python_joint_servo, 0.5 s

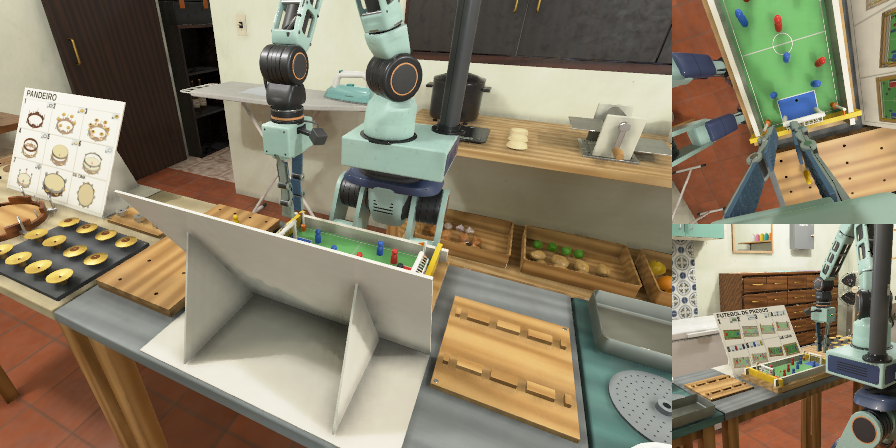R joints 44 18 28 134 -15 31 -94, 350 -107 927, 0 1 -100, 100 -1 0, 24. Torso joints 380. Base. Camera 960 274 1296, -79 -36 -50, -42 91 1
arm.servo_j([0.769, 0.307, 0.482, 2.337, -0.257, 0.544, -1.647])
arm.gripper.move(0.024)
torso.move(0.380)
base.move(0.000, 0.000, 0.000)

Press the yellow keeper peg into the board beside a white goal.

arm.servo_j([0.936, 0.415, 0.426, 2.163, -0.282, 0.614, -1.872])
arm.gripper.move(0.025)
